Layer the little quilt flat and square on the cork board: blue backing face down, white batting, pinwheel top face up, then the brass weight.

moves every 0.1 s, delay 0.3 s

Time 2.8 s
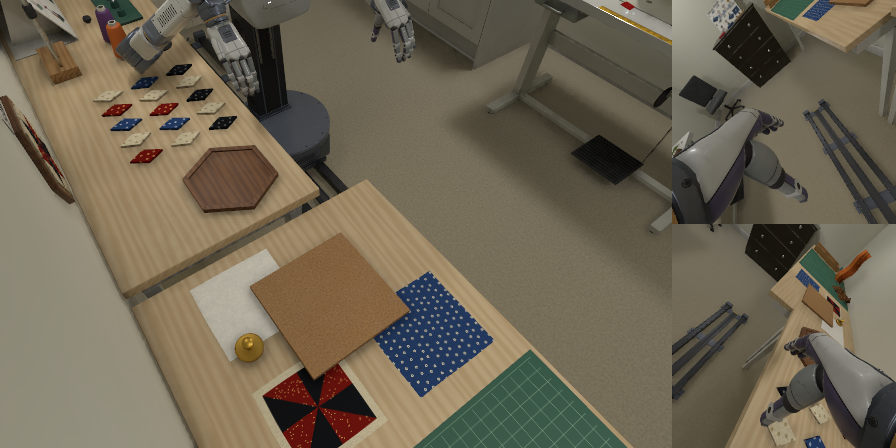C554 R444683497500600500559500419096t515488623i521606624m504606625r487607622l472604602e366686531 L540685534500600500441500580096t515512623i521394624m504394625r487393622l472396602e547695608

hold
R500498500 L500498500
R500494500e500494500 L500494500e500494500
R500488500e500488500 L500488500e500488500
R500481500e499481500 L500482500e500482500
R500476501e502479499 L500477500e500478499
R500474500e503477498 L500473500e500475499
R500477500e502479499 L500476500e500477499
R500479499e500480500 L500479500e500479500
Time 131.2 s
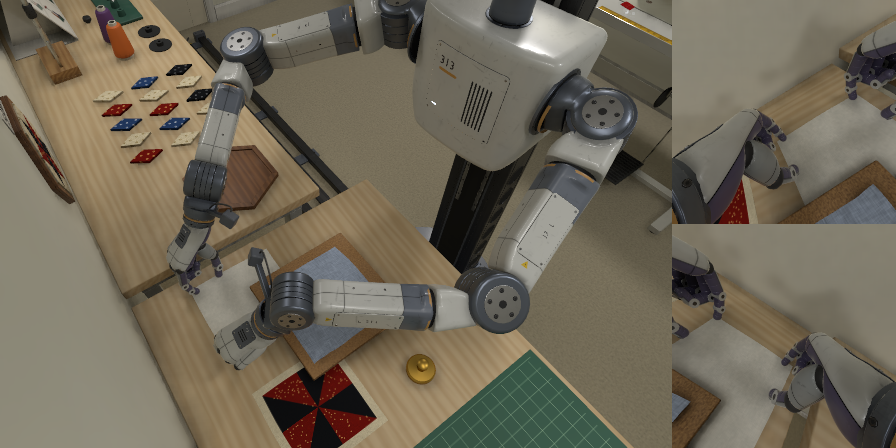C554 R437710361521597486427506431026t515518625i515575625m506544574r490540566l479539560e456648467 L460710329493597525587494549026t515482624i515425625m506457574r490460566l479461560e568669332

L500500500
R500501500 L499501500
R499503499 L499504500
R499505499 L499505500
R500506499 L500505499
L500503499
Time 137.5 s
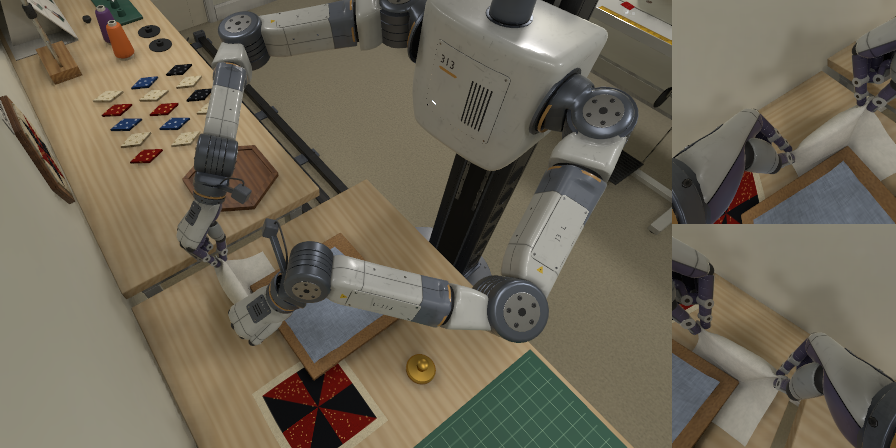C554 R445697367523597487427508432000t514536625i517551625m506545563r490543556l478542551e455643473 L468697335494597525587492549000t515463626i518448626m506455563r490457556l478458551e573666327

hold
hold
hold
hold
hold
hold
hold
hold
hold
hold
hold
hold
hold
hold
hold
hold
hold
hold
hold
hold
hold
hold
hold
hold
hold
hold
hold
R500500500
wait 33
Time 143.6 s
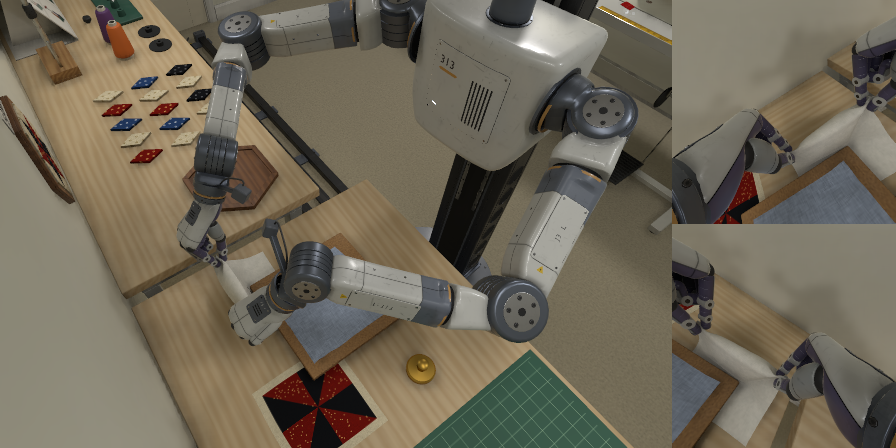C554 R445698367523597487427508432000t514536625i517551625m506545563r490543556l478542551e455643473 L468697335494597525587492549000t515463626i518448626m506455563r490457556l478458551e573666327

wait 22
R500496500 L501496500
R501492500 L501492501501499499500
R501486500501500499500 L501486501
R501482500 L501483501501500498500
R501480500502500498500 L501480501
R501480501 L501480501501500498500
R501480502502500498500 L501480501501500498500
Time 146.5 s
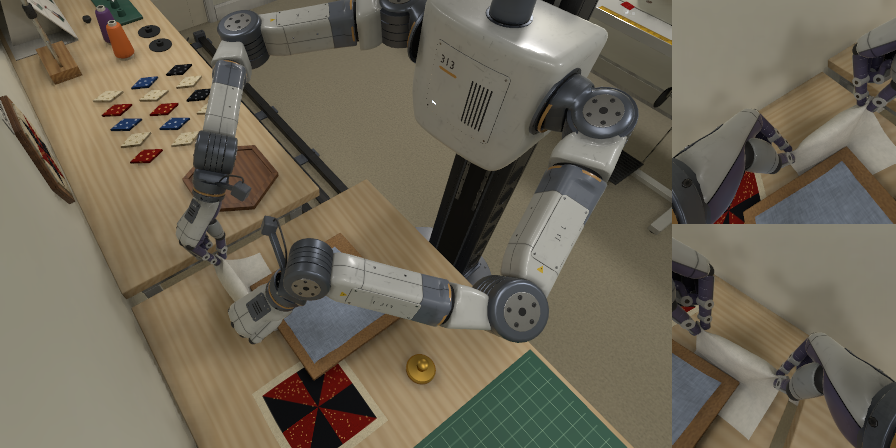C554 R445694367523596488427509432000t514536625i517551625m506545563r490543556l478542551e454641473 L468694336495596526587491549000t515463626i518449626m506455563r490457556l478458551e573664326

R501480502 L500480500501500498500
R501480501502500498500 L501480500501500498500e495485497
R502480500 L502480500501500498500
R502481500502500498500 L502480500501500498500
R503482501502500498500 L502481500502500497500
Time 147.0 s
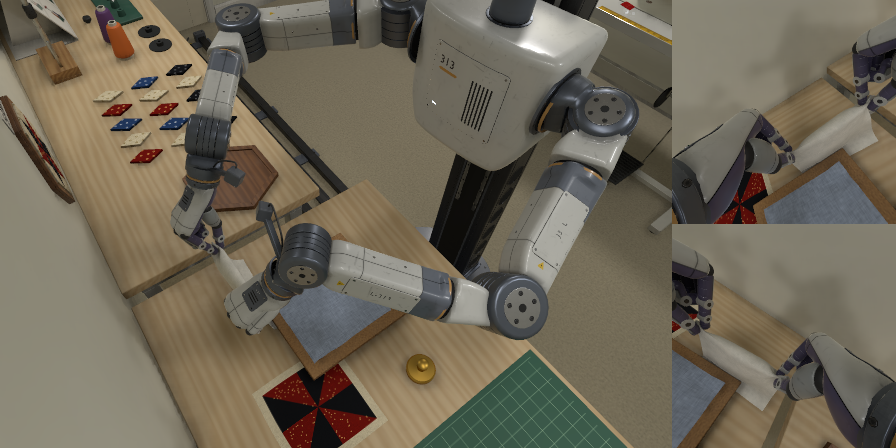C554 R446683367526596491428513432000t514536625i517551625m506545563r490543556l478542551e454636472 L469683336499596528586487549000t515463626i518449626m506455563r490457556l478458551e570659325

R502482500 L501483500
R501484500501500498500 L501485500501500498500
R500487499 L500488500
R500492500501500499500 L500491500501500499500
R500496500 L500496500
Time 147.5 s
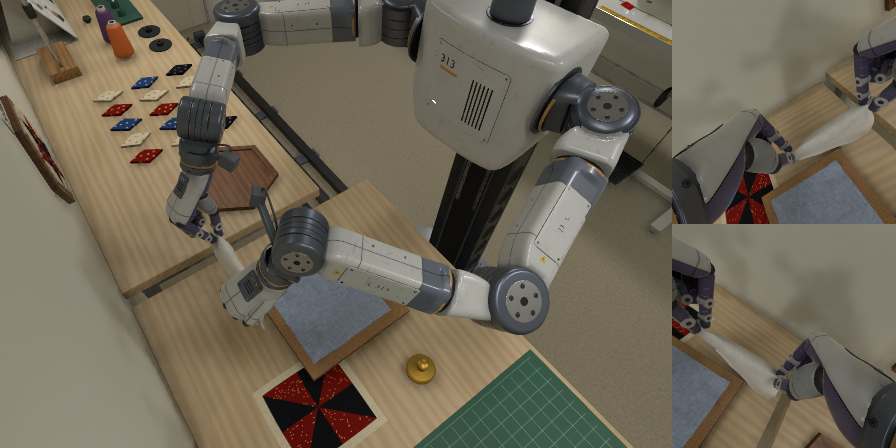C554 R447674367529595493428517432000t514536625i517551625m506545563r490543556l478542551e454632471 L470674336502596530586483549000t515463626i518449626m506455563r490457556l478458551e568653325

L500498500
hold
hold
hold
hold
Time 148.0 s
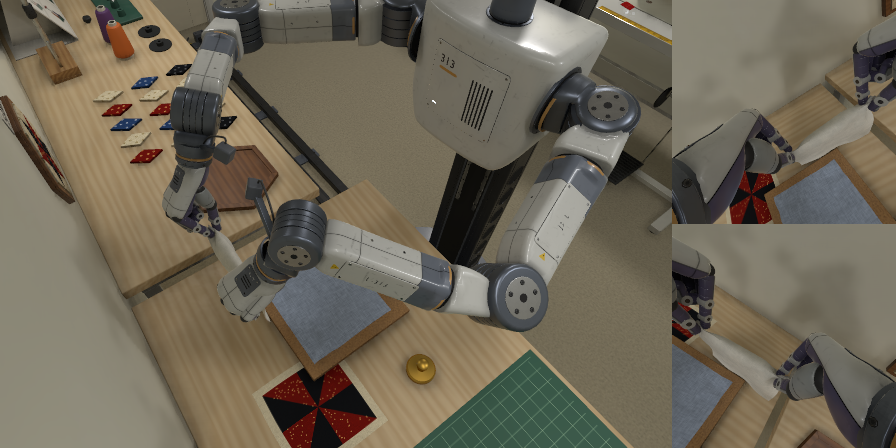C554 R447672367530595494428518433000t514536625i517551625m506545563r490543556l478542551e454631470 L470672336503595531586482549000t515463626i518449626m506455563r490457556l478458551e567652325

hold
hold
hold
hold
hold
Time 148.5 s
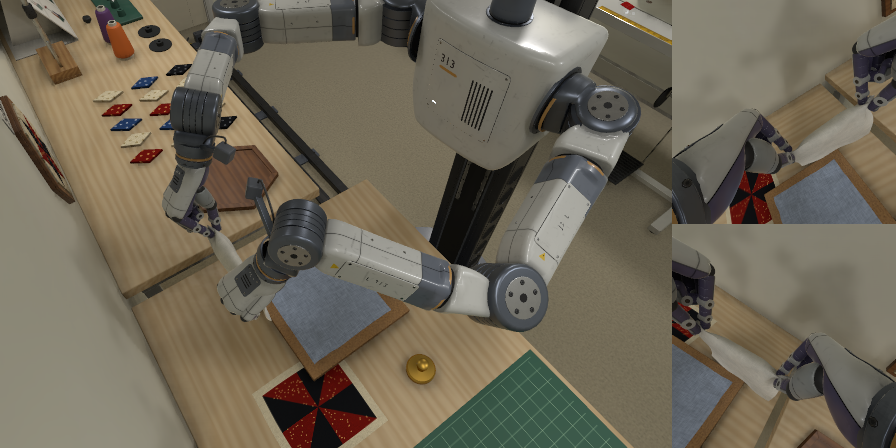C554 R447672367530595494428518433000t514536625i517551625m506545563r490543556l478542551e454631470 L470672336503595530586482549000t515463626i518449626m506455563r490457556l478458551e567652325

hold
hold
hold
hold
hold
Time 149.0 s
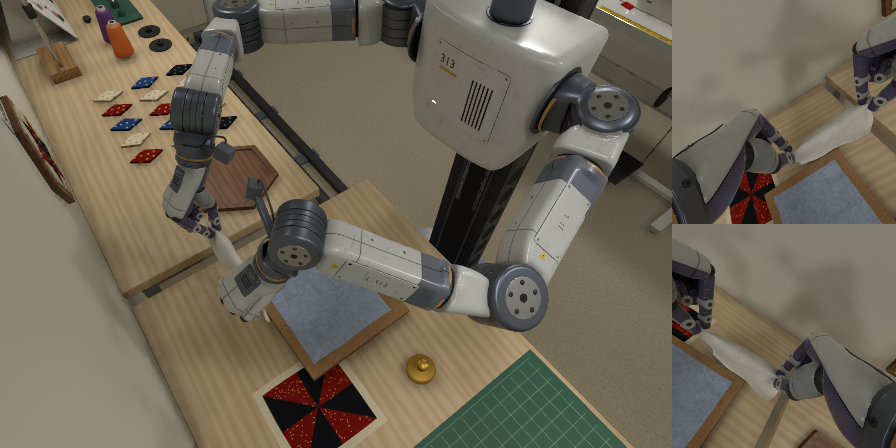C554 R447672367530595494428518433000t514536625i517551625m506545563r490543556l478542551e454631470 L470672336503595530586482549000t515463626i518449626m506455563r490457556l478458551e567652325

hold
hold
hold
hold
hold
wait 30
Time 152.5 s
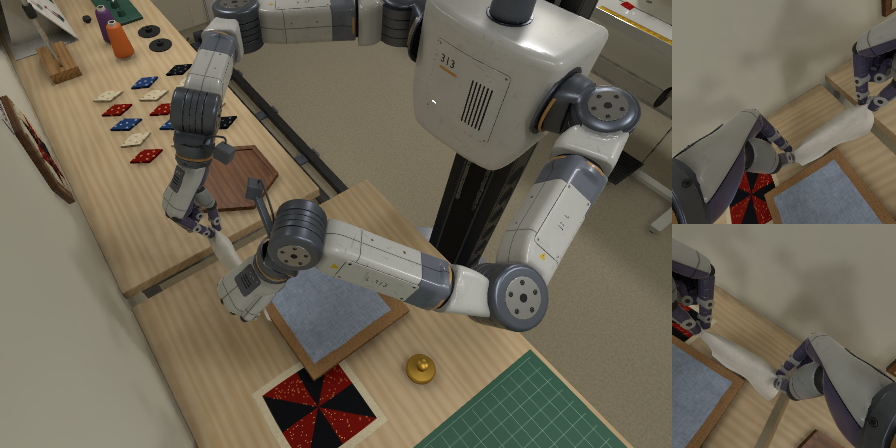C554 R447672367530595494428518433000t514536625i517551625m506545563r490543556l478542551e454631470 L470672336503595530586482549000t515463626i518449626m506455563r490457556l478458551e567652325

hold
hold
hold
hold
hold
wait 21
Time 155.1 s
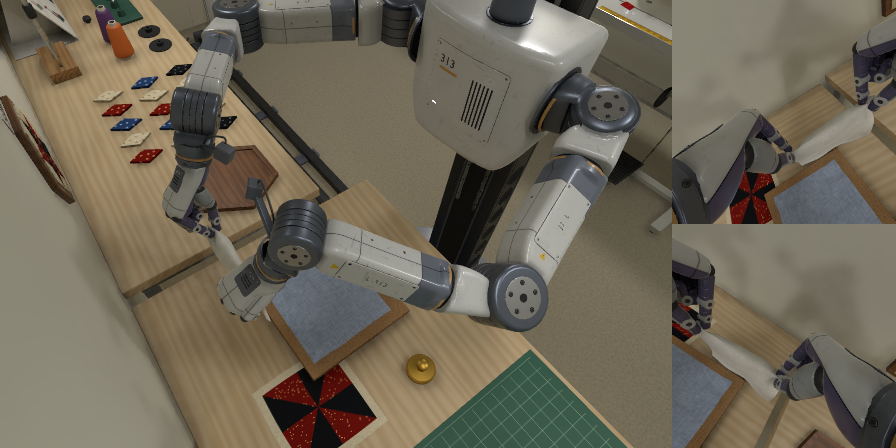C554 R447672367530595494428518433000t514536625i517551625m506545563r490543556l478542551e454631470 L470672336503595530586482549000t515463626i518449626m506455563r490457556l478458551e567652325

hold
hold
hold
hold
hold
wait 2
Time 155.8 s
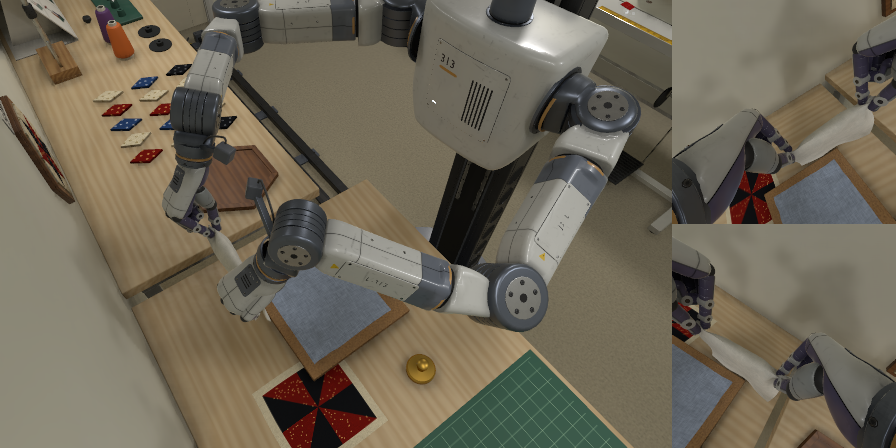C554 R447672367530595494428518433000t514536625i517551625m506545563r490543556l478542551e454631470 L470672336503595530586482549000t515463626i518449626m506455563r490457556l478458551e567652325

hold
hold
hold
hold
hold
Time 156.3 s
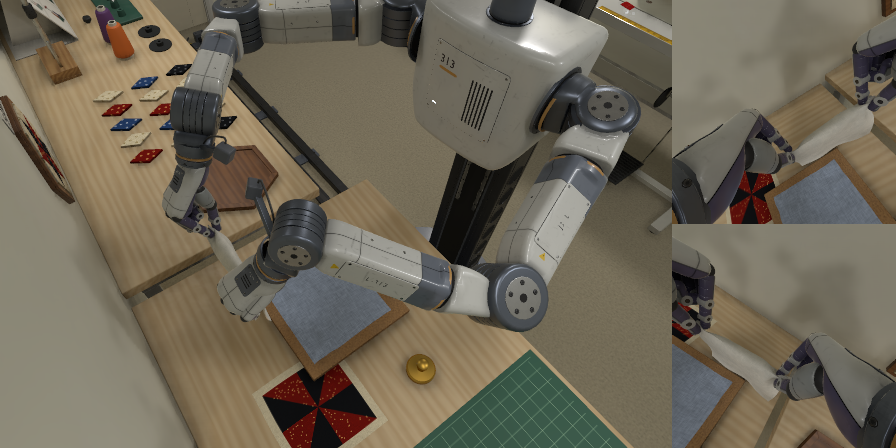C554 R447672367530595494428518433000t514536625i517551625m506545563r490543556l478542551e454631470 L470672336503595530586482549000t515463626i518449626m506455563r490457556l478458551e567652325

hold
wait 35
R504500500 L504500500
R509500500 L509500500
R516499501 L516499500500500499500
R520498501501500499500 L520499500
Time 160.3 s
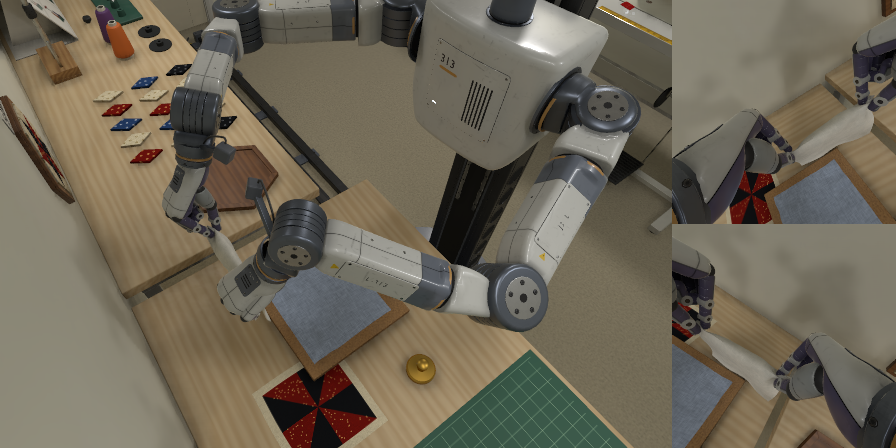C554 R448672367530595494428518433000t514536625i517551625m506545563r490543556l478542551e454631470 L471672336503595530586482549000t515463626i518449626m506455563r490457556l478458551e567652325

R523499502 L523499501
R523500502 L523499502501500499500
R523500502501500499500 L523499502
R522499502 L523499503
R522499502 L523499502501501499500
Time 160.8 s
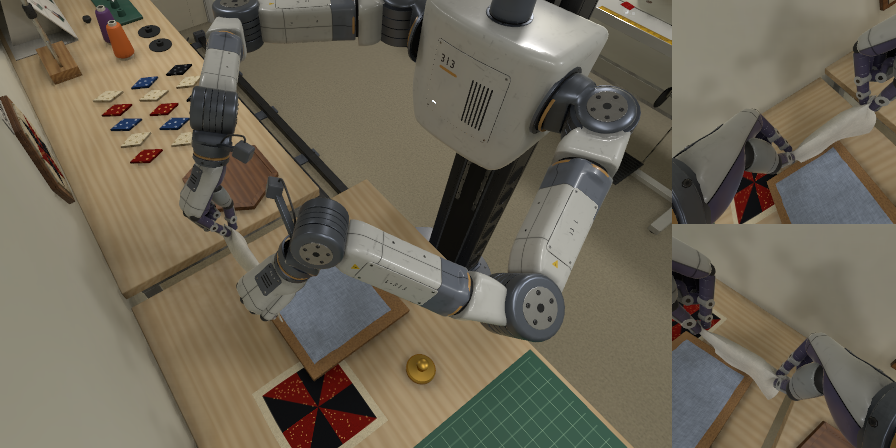C554 R458672368530595494428519433000t514536625i517551625m506545563r490543556l478542551e454631471 L481671337504595531585481549000t515463626i518449626m506455563r490457556l478458551e574655321

R522499502501500499500 L523499502501501498500
R522499502 L522500503
R522500502 L522501503
R521500502 L522501503
R522501502501499499500 L521500502501500499500
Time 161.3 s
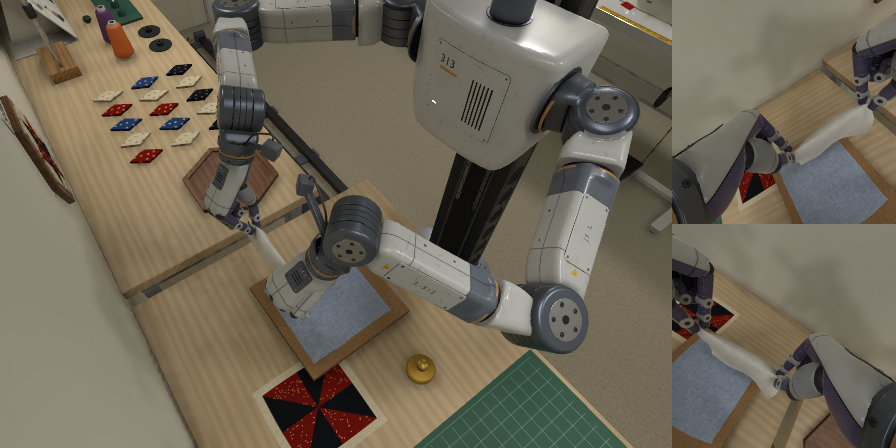C554 R468671369532595496429521433000t514536625i517551625m506545563r490543556l478542551e454630470 L491671338505595532585479548000t515463626i518449626m506455563r490457556l478458551e583657318

R522500503 L521500503
R523500503501500499500 L522500503e517499493
R523501503501500499500e500497495 L523500503500500499500
R523502503 L523500503500499498500
R523501503 L522500503
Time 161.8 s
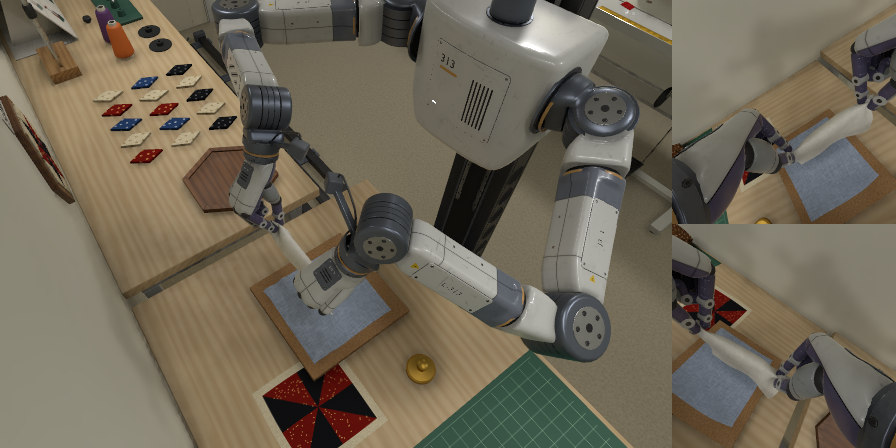C554 R478672371532595497429522433000t514536625i517551625m506545563r490543556l478542551e454630468 L502671339506594532585478548000t515463626i518449626m506455563r490457556l478458551e591658315

R522501504501499499500 L522502504501500499500
R522501504 L523503504501500499500
R521502504 L523503505
R521504505 L523503504501499499500
R520505505501499499500 L522504505
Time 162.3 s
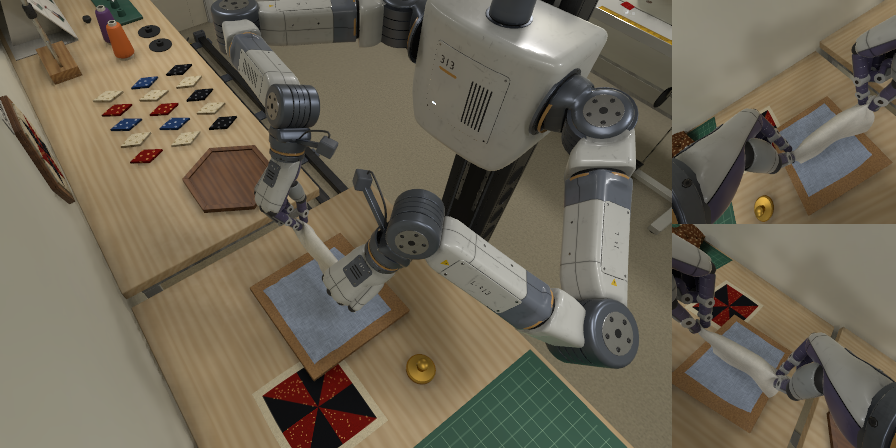C554 R489672372534594498430524433000t514536625i517551625m506545563r490543556l478542551e454629465 L513672341507594533584477548000t515463626i518449626m506455563r490457556l478458551e601659313

R519506505 L520504506
R517507505 L517505507500500499500
R514509506500499500500 L514507506500499499500
R511510505 L512510505
R508510504 L509510504
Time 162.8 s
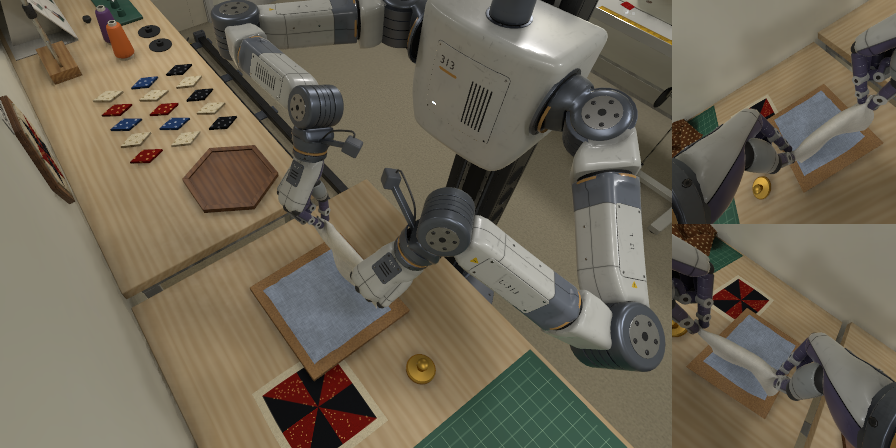C554 R500675375534594499431525432000t514536625i517551625m506545563r490543556l478542551e454630463 L524674344508594534583475549000t515463626i518449626m506455563r490457556l478458551e610660312

R505508502 L506507503
L503504502
R500502500
hold
hold
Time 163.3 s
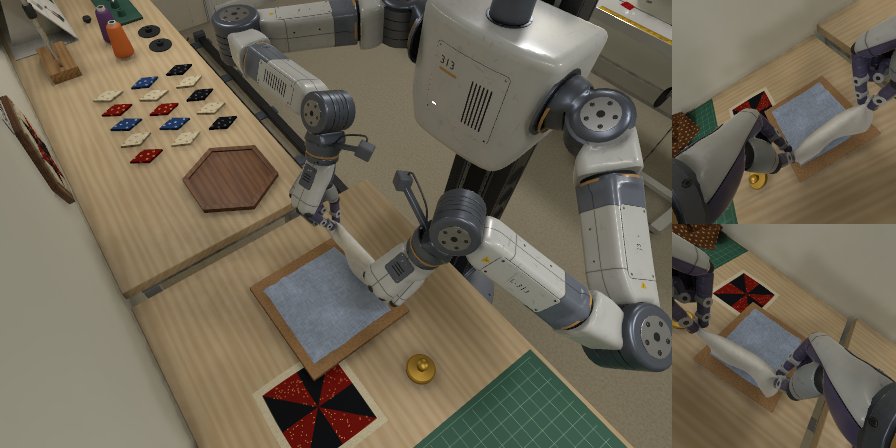C554 R503679376534594499431525432000t514536625i517551625m506545563r490543556l478542551e455633462 L527677346508594534583475550000t515463626i518449626m506455563r490457556l478458551e614662313

hold
hold
hold
hold
hold
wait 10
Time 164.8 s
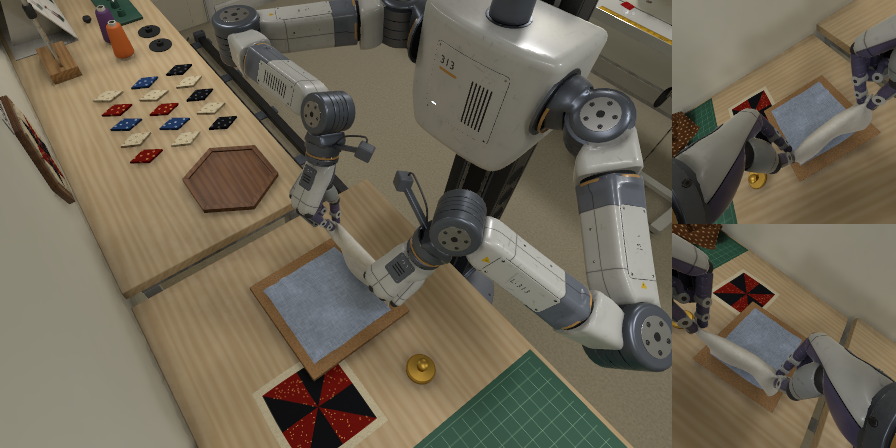C554 R503679376534594500431525432000t514536625i517550625m506545563r490543556l478542551e455633462 L527677346508594534583475550000t515463626i518449626m506455563r490457556l478458551e614662313

hold
hold
hold
hold
hold
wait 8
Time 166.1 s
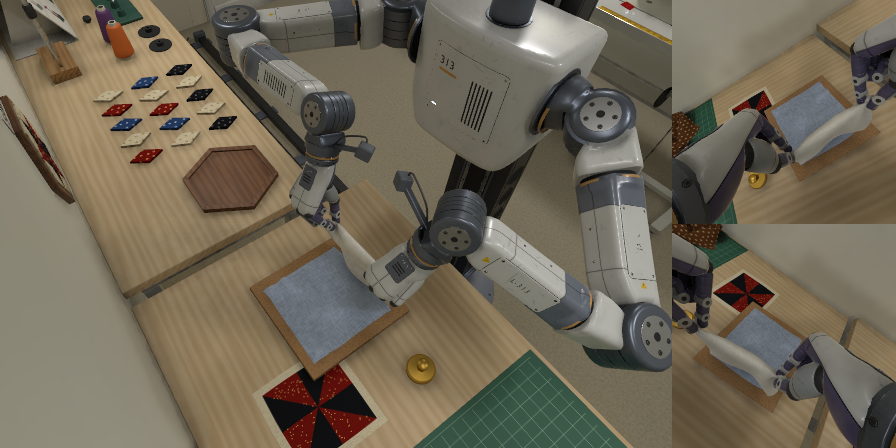C554 R503679376534594500431525432000t514536625i517550625m506545563r490543556l478542551e455633462 L527677346508594534583475550000t515463626i518449626m506455563r490457556l478458551e614662313

hold
hold
hold
hold
hold
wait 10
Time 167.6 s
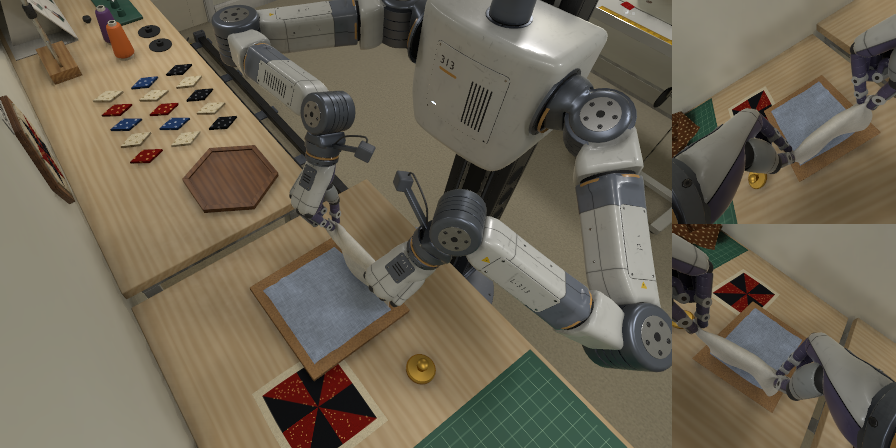C554 R503679376534594500431525432000t514536625i517550625m506545563r490543556l478542551e455633462 L527677346508594534583475550000t515463626i518449626m506455563r490457556l478458551e614662313

hold
hold
hold
hold
hold
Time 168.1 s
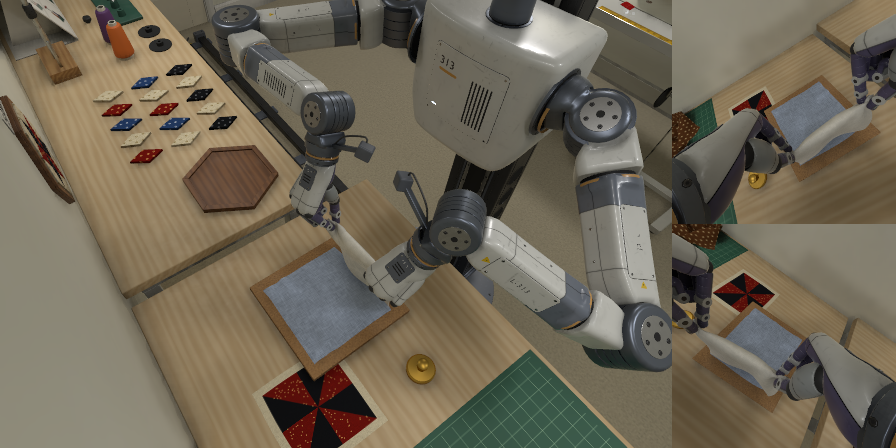C554 R503679376534594500431525432000t514536625i517550625m506545563r490543556l478542551e455633462 L527677346508594534583475550000t515463626i518449626m506455563r490457556l478458551e614662313

hold
hold
hold
hold
hold
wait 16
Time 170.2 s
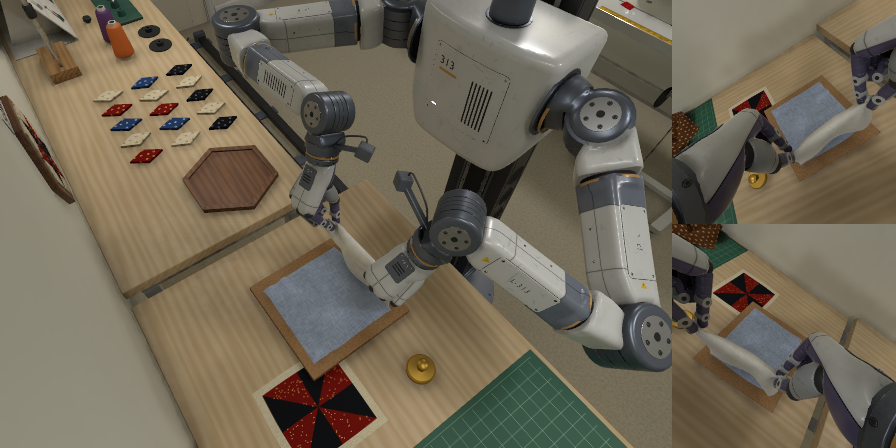C554 R503679376534594500431525432000t514536625i517550625m506545563r490543556l478542551e455633462 L527677346508594534583475550000t515463626i518449626m506455563r490457556l478458551e614662313

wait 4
R502501502 L501502501
R503503503 L502504501
R502505501500501500500 L500505500500501500500
R498506498500502500500 L497505497
R494506496 L493505495500501500500
R492505495500501500500 L491506494500501500500
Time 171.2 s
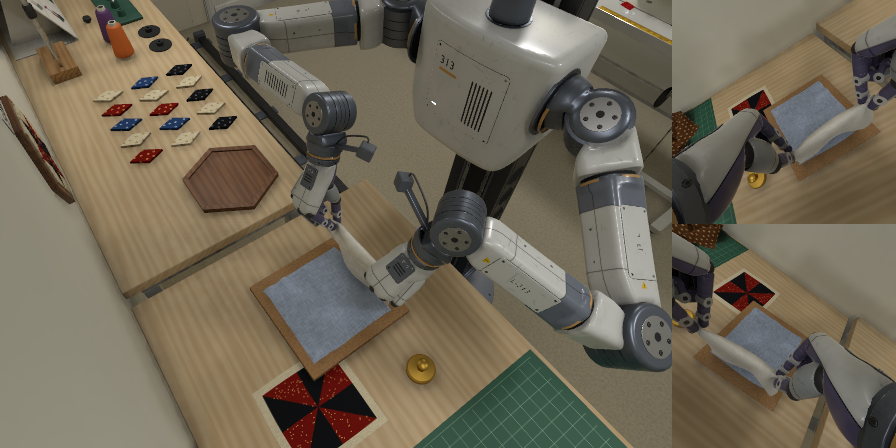C554 R503680377534594499431525432000t514536625i517550625m506545563r490543556l478542551e455633462 L528679346508594534583475549000t515463626i518449626m506455563r490457556l478458551e615662313

R491504495 L491505494
R492504494499501501500 L491505494500501501500
R492504495 L491504494
R493504495 L492505494499501501500
R492505495500501500500 L492505494
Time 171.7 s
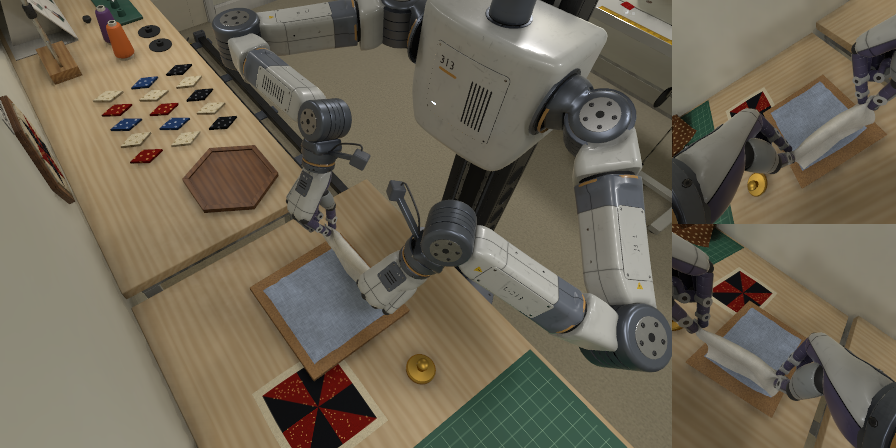C554 R500682374534594498430524433000t514536625i517550625m506545563r490543556l478542551e455635462 L523681343508594534584475548000t515463626i518449626m506455563r490457556l478458551e613663314

R493506495499501500500 L492506494
R493506495499501501500 L492506495500500501500
R493506494 L492507495
R494506494 L492507495500501501500
R494507495 L492508494
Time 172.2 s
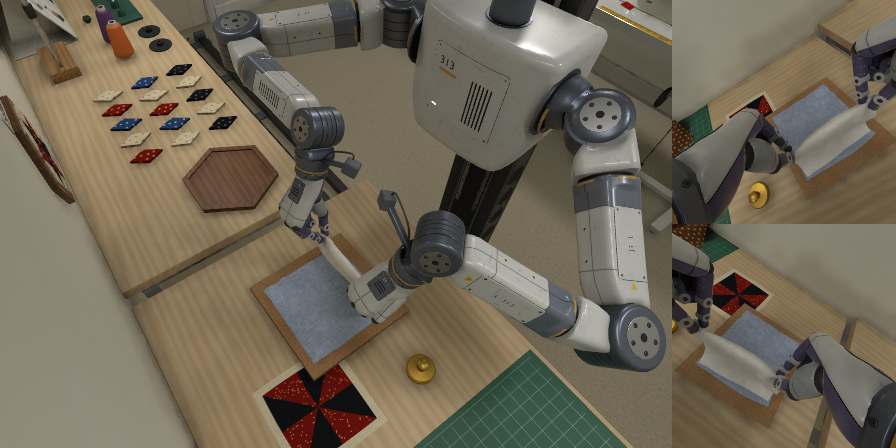C554 R496685372533594497428523434000t514536625i517550625m506545563r490543556l478542551e455636462 L519684340508594533585477547000t515463626i518449626m506455563r490457556l478458551e611664314

R494507495 L494507495
R495506496499501501500 L495507496499500501500
R496505497 L496505497
L497504498
hold
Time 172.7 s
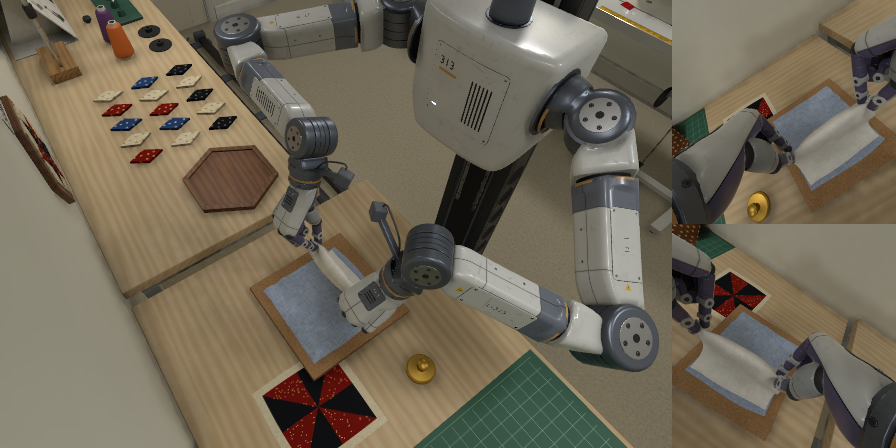C554 R493688369532595496428522434000t514536625i517550625m506545563r490543556l478542551e455638461 L516687338507594532586478547000t515463626i518449626m506455563r490457556l478458551e610666315

hold
hold
R500500500
hold
hold
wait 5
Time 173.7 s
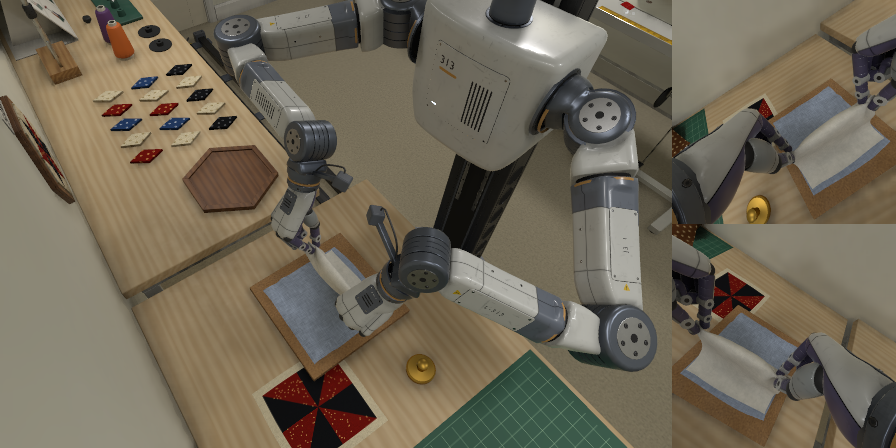C554 R493689369532595496428522434000t514536625i517550625m506545563r490543556l478542551e455638461 L516688337507595532586478547000t515463626i518449626m506455563r490457556l478458551e610666315

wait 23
R501499501 L502498501
R503497502 L504496503
R506493504500499499500 L507493505
R508491506 L509492506500499499500
R508491507501499499500 L510491506
R508491506 L510490507
R509491506501499499500 L510490507501500499500
R510492507501499499500 L510490507501499499500
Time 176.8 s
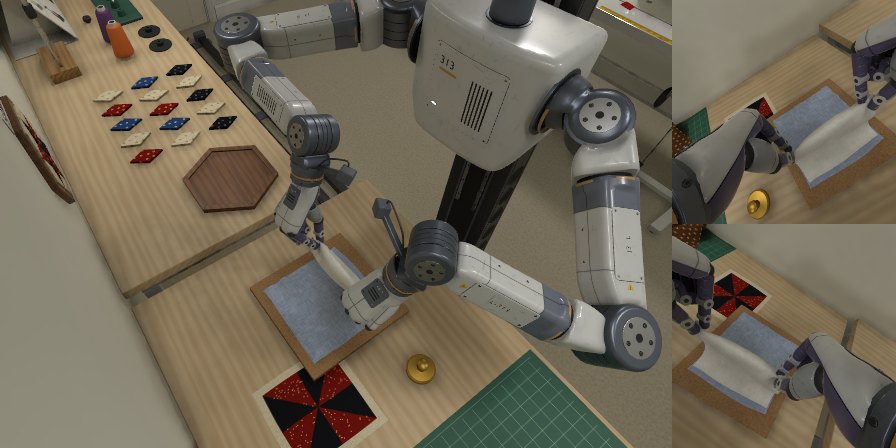C554 R496685372533594497429523434000t514536625i517550625m506545563r490543556l478542551e455637462 L520685340507595532585478548000t515463626i518449626m506455563r490457556l478458551e611665314

R510493507501499499500 L510491507501499498500
R510494507501499499500 L509492508
R510494507 L510493508501499499500
R509494507501499500500 L511494508
R509494507500499500500 L511495508
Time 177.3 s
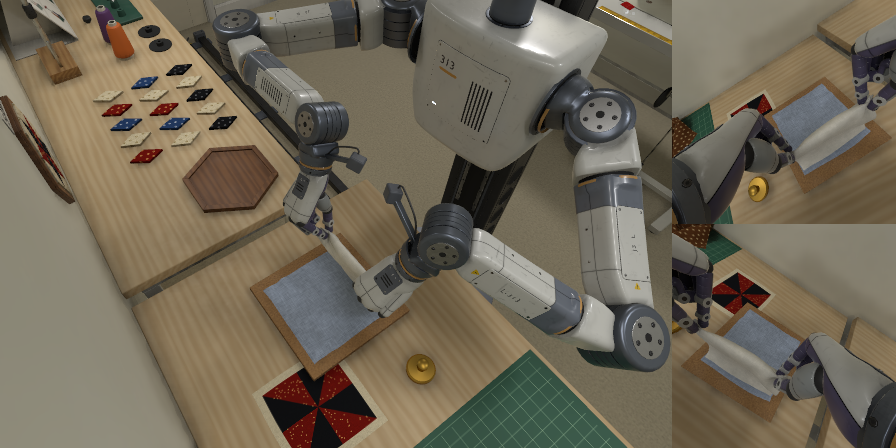C554 R501682375535594499430525433000t514536625i517550625m506545563r490543556l478542551e455635462 L524680344508594533584476548000t515463626i518449626m506455563r490457556l478458551e613663314

R509495506 L510496507
R507497505 L507497506
R505498503 L505498504
R502499502
R501499501
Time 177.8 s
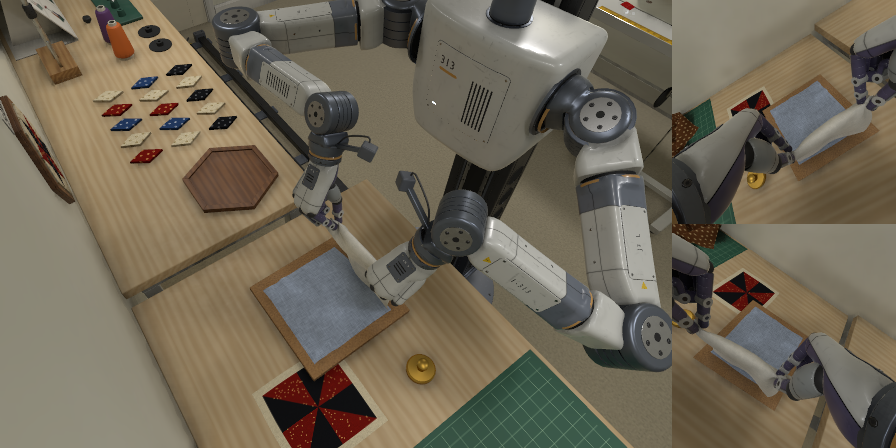C554 R505679378534594499431525432000t514536625i517550625m506545563r490543556l478542551e455634462 L529678347508594534584475549000t515463626i518449626m506455563r490457556l478458551e615662313

hold
L500500500
L500500500500499500500
hold
hold
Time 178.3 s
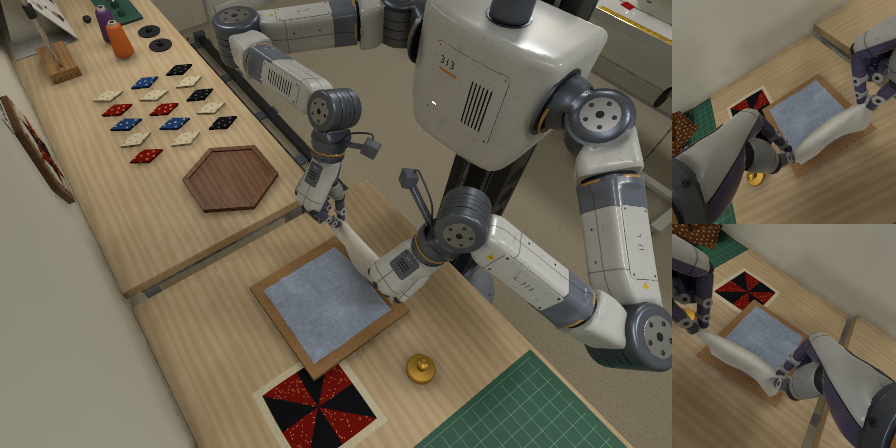C554 R505679378535594499431525432000t514536625i517550625m506545563r490543556l478542551e455633462 L529678347508594534584475549000t515463626i518449626m506455563r490457556l478458551e615662313

hold
hold
R501502500 L501501500
R501505500 L501503500
R498506499 L497505498500501500500
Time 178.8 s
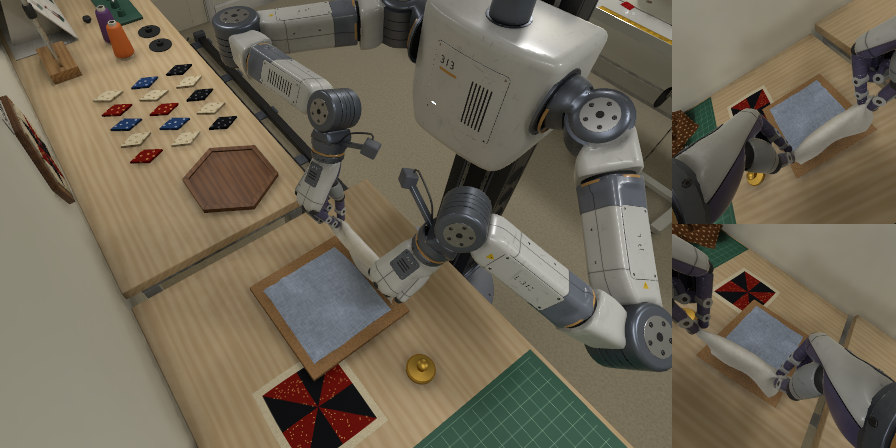C554 R505679378535594499431525432000t514536625i517550625m506545563r490543556l478542551e455633462 L529678347508594534583475550000t515463626i518449626m506455563r490457556l478458551e615662313

R494506497 L492506495
R491505495500501500500 L490506493500502500500
R491505494 L490505493
R491504493499501501500 L491505493499501501500
R493505493499501501500e500499499 L491505493
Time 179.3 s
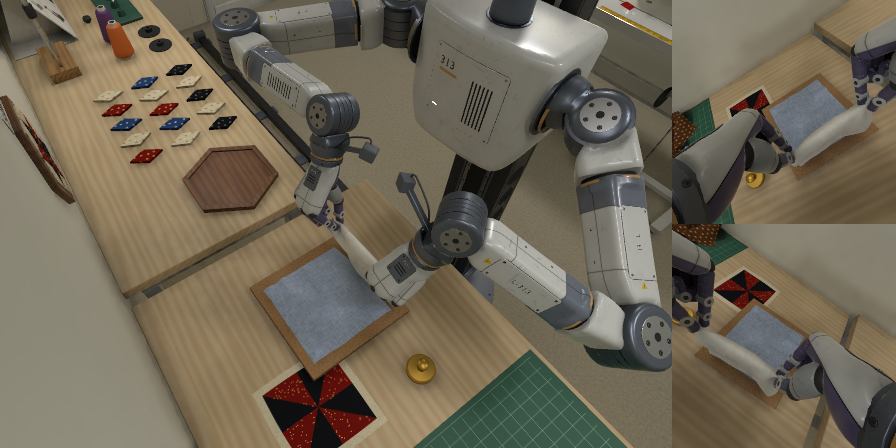C554 R504681377535594499430525433000t514536625i517550625m506545563r490543556l478542551e455635462 L527680346508594534584475548000t515463626i518449626m506455563r490457556l478458551e615663314

R493505494499501501500 L491506494
R492505494499501501500 L491506494500501501500
R492505494499501501500 L491507494
R492506494 L492507494499501501500
R494507495500501500500 L492508494
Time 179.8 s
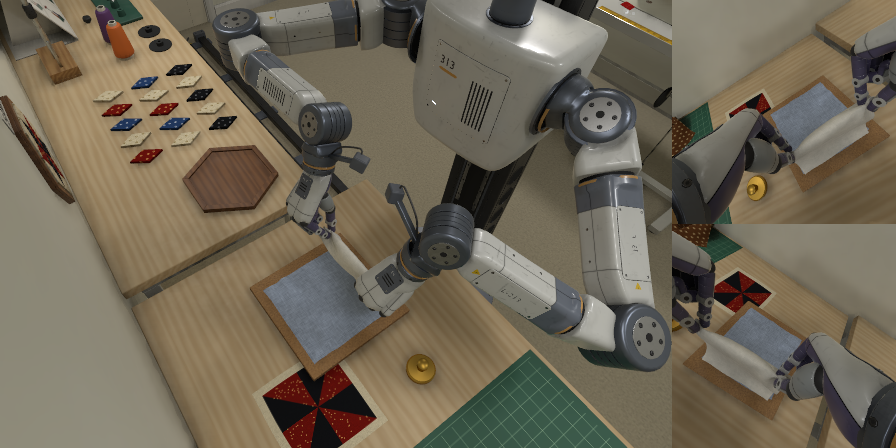C554 R500684374533594497429523433000t514536625i517550625m506545563r490543556l478542551e455635462 L523683343508594533585476547000t515463626i518449626m506455563r490457556l478458551e613664314

R494508495500501500500 L493508494
R494508495500501501500 L493508494500501501500
R494507495499501501500 L493507496
R496505497 L495506497
R498503498 L497504498
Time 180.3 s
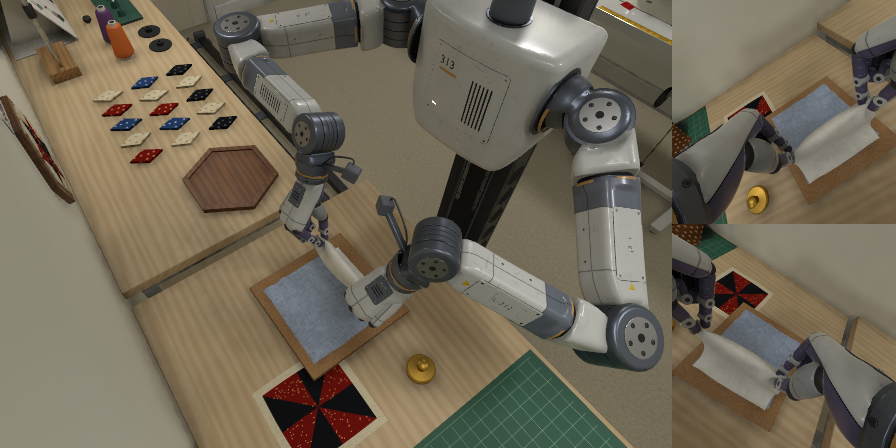C554 R496687371533594496428523435000t514536625i517550625m506545563r490543556l478542551e455637461 L519686340507594532586478546000t515463626i518449626m506455563r490457556l478458551e612666315

R499502499 L499502499
hold
hold
hold
L500500500
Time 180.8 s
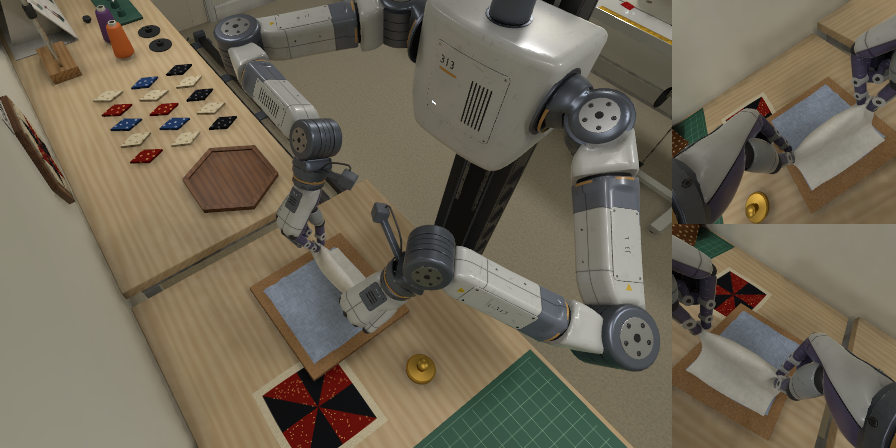C554 R495689370532595495427522435000t514536625i517550625m506545563r490543556l478542551e455638461 L517688339507594532586478546000t515463626i518449626m506455563r490457556l478458551e611666315

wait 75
R498502499499500501500 L498502499499500502500
R496504498498500503500 L496504498498500504500
R493506497496500505500 L494507496497500506500
R492507496494500507500 L493508495496500507500
R492508496493501508500 L493508495495500508500
R494508496493501508500 L494507496495500509500
R495508497493500508500 L495508496495500510500
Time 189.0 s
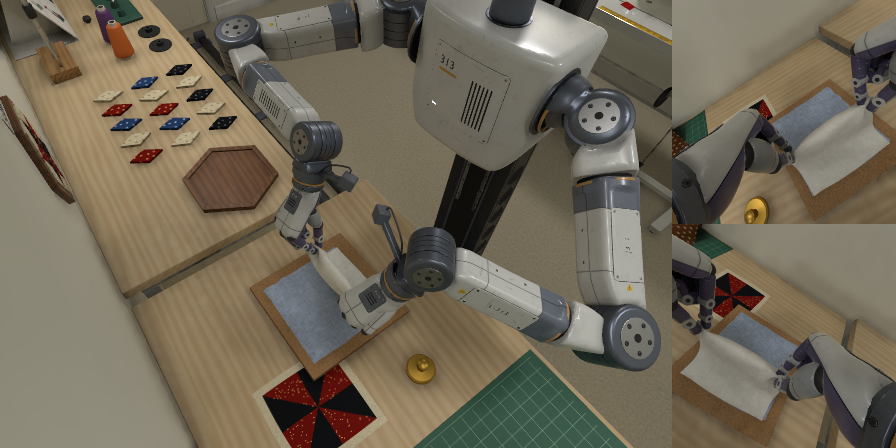C554 R493691369527596491426514434000t514536625i517550625m506545563r490543556l478542551e455639462 L515690337500596529587486547000t515463626i518449626m506455563r490457556l478458551e613668316

R495508497493500507500 L495508495495500509500
R495508498493500507500 L496508496495500509500
R496507498493500507500 L496507496495501509500
R496506498493500508500 L497507497496500509500
R496506497493501508500 L497506497496500509500
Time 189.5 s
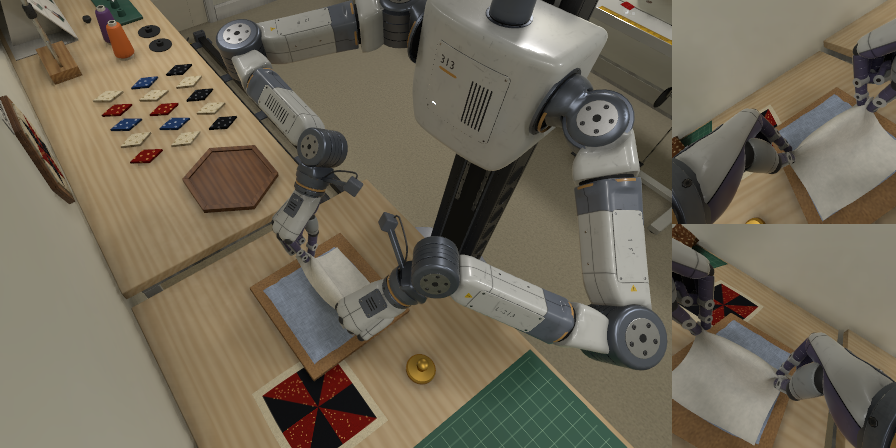C554 R489695367514597479425497434000t514536625i517551625m506545563r490543556l478542551e455643464 L512694335486597520588503547000t515463626i518448626m506455563r490457556l478458551e618671318

R496506497494501508500 L497506497495500509500
R498506498494500507500e501505499 L498506497495500509500
R500505498494500507500e498485492 L499506499496500509500
R501504498494500506500e497462482 L499505499496500508500
R507502495495499504500e501431463 L499503499497500506500e506502504
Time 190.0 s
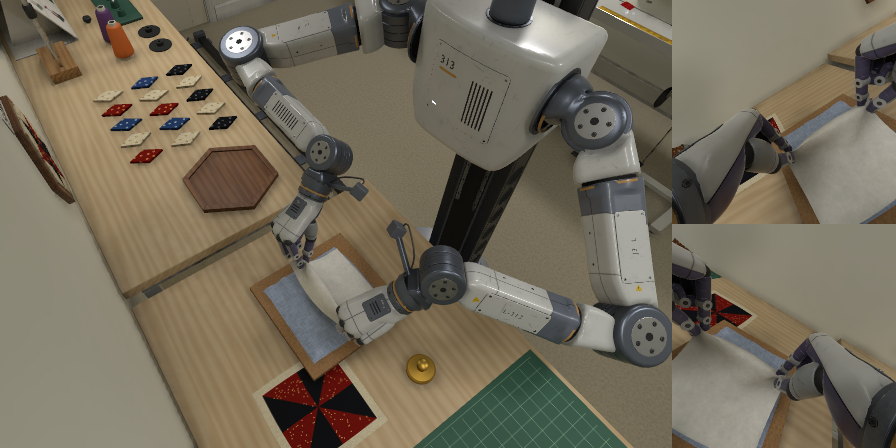C554 R487698365502595469426480435000t514536625i517551625m506545563r490543556l478542551e456647464 L510697333472595513587520545000t515463626i518448626m506455563r490457556l478458551e624675321

R501502499497499503500e511410453 L500503499498500504500
R494500502499501502500e514427463
hold
R497501502501501500500
hold
